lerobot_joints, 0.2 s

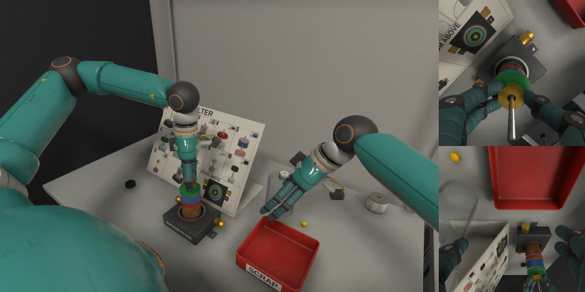R joints 87 79 -48 110 115 -76 -125, 468 -166 161, 3 50 -86, -100 5 0, 110, tips 0 -65 145, 12 62 147, -12 63 147. L joints 127 56 -85 112 -68 83 -63, 412 63 156, -1 0 -100, -81 -58 1, 23, tips 0 21 145, 12 -18 146, -12 -20 147. Torso joints 427. Base. Camera 0 -261 563, 76 43 -50, 49 -87 0
{"right_j1.pos": 86.9, "right_j2.pos": 79.4, "right_j3.pos": -48.2, "right_j4.pos": 110.1, "right_j5.pos": 114.7, "right_j6.pos": -75.9, "right_j7.pos": -125.2, "right_grip.pos": 87, "right_thumb_x.pos": 0.0, "right_thumb_y.pos": -64.5, "right_thumb_z.pos": 145.2, "right_index_x.pos": 11.5, "right_index_y.pos": 62.4, "right_index_z.pos": 146.8, "right_middle_x.pos": -11.5, "right_middle_y.pos": 63.1, "right_middle_z.pos": 146.6, "left_j1.pos": 127.5, "left_j2.pos": 55.7, "left_j3.pos": -85.2, "left_j4.pos": 112.0, "left_j5.pos": -68.2, "left_j6.pos": 83.1, "left_j7.pos": -62.9, "left_grip.pos": 18, "left_thumb_x.pos": 0.0, "left_thumb_y.pos": 21.3, "left_thumb_z.pos": 145.1, "left_index_x.pos": 11.5, "left_index_y.pos": -18.1, "left_index_z.pos": 146.0, "left_middle_x.pos": -11.5, "left_middle_y.pos": -19.7, "left_middle_z.pos": 146.6, "t1.pos": 426.6, "forward.pos": 0.0, "left.pos": 0.0, "turn_left.pos": 0.0}

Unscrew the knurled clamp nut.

{"right_j1.pos": 87.1, "right_j2.pos": 79.5, "right_j3.pos": -48.1, "right_j4.pos": 110.1, "right_j5.pos": 114.8, "right_j6.pos": -76.0, "right_j7.pos": -125.2, "right_grip.pos": 88, "right_thumb_x.pos": 0.0, "right_thumb_y.pos": -65.2, "right_thumb_z.pos": 145.1, "right_index_x.pos": 11.5, "right_index_y.pos": 62.8, "right_index_z.pos": 146.7, "right_middle_x.pos": -11.5, "right_middle_y.pos": 63.4, "right_middle_z.pos": 146.5, "left_j1.pos": 130.9, "left_j2.pos": 55.6, "left_j3.pos": -89.0, "left_j4.pos": 111.8, "left_j5.pos": -66.5, "left_j6.pos": 80.8, "left_j7.pos": -35.6, "left_grip.pos": 7, "left_thumb_x.pos": 0.0, "left_thumb_y.pos": 0.7, "left_thumb_z.pos": 136.4, "left_index_x.pos": 11.5, "left_index_y.pos": -3.3, "left_index_z.pos": 140.5, "left_middle_x.pos": -11.5, "left_middle_y.pos": -2.6, "left_middle_z.pos": 140.0, "t1.pos": 425.5, "forward.pos": 0.0, "left.pos": -0.1, "turn_left.pos": 0.0}
